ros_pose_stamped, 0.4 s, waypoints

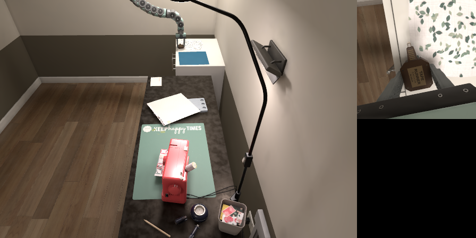R 662 -15 29, 1 0 -100, 99 12 1, 63. Base. Camera 637 -2578 1148, 0 76 -65, 100 0 0
pose: {position: {x: 0.6617, y: -0.0152, z: 0.0292}, orientation: {x: 0.662, y: 0.750, z: 0.002, w: 0.002}}
gripper: {position: 0.0629}
base: {forward: 0.0000, left: 0.0000, turn_left: 0.000}

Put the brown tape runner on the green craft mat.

pose: {position: {x: 0.6299, y: -0.0381, z: 0.0904}, orientation: {x: 0.662, y: 0.750, z: 0.002, w: 0.001}}
gripper: {position: 0.0531}
